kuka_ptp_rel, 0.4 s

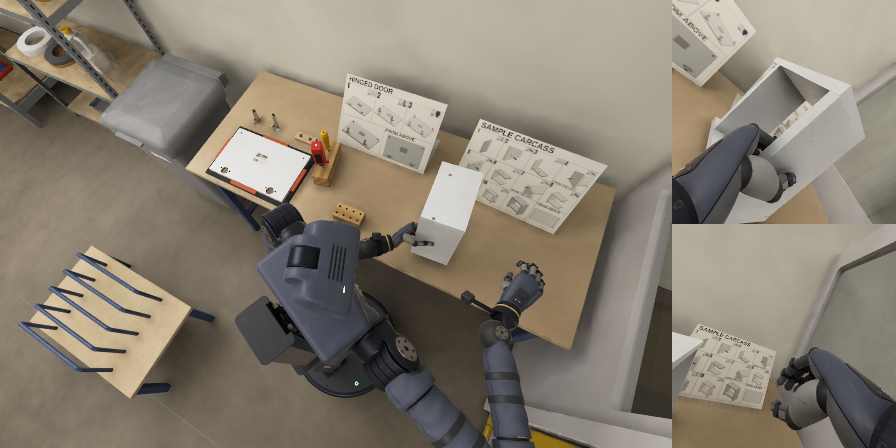R joints 35 90 -45 140 5 -36 99, 499 -262 312, 60 31 -74, 78 -2 63, 21, tips 15 29 124, 21 65 125, 4 65 125, -13 66 122, -28 68 109. L joints -15 9 -31 117 -36 -13 125, 451 -19 154, 48 -88 0, -88 -48 0, 9, tips 16 -33 124, 21 -58 125, 7 -57 125, -13 -55 122, -28 -55 109. Torso joints 726. Base. Camera 32 -226 1282, 17 38 -91, 78 -61 -11

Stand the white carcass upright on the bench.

R: PTP_REL {A1 0.08, A2 0.11, A3 0.08, A4 0.03, A5 0.21, A6 0.05, A7 -0.05}
R: GRIP(21.6)
L: PTP_REL {A1 8.58, A2 5.05, A3 -4.43, A4 10.17, A5 17.30, A6 -22.70, A7 0.82}
L: GRIP(0.0)
SET_torso({t1 -0.8})
